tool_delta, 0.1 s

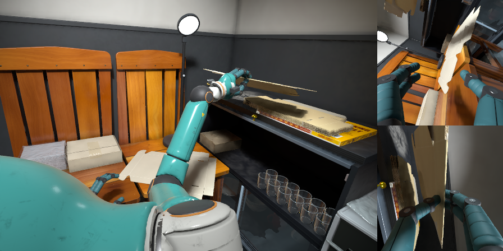R 220 121 795, 73 -16 66, -11 -99 -13, 0, tips 0 -6 143, 12 8 146, -12 8 146. L -237 517 635, 57 1 82, 25 95 -18, 79, tips 0 49 146, 12 -47 147, -12 -47 147. Base. Camera 626, 2 37 93, 100 -5 0

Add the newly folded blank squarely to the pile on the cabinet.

R473490542500478496500t500516491i500484492m500485493 L500500500500500500501t500500500i500500500m500500500
